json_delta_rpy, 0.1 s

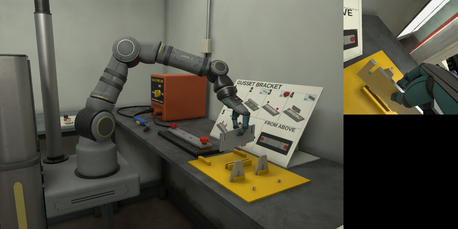R 468 -229 117, 0 1 -100, 6 -100 -1, 1, tips 13 32 104, 18 46 106, 4 47 105. Base. Camera -94 -807 336, 47 86 -21, 88 -47 1

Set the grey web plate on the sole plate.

{"arm": {"position": {"x": -0.4, "y": 11.9, "z": 0.1}, "rotation": {"roll": 0.0, "pitch": -0.1, "yaw": 3.7}, "grip": 0.00}}
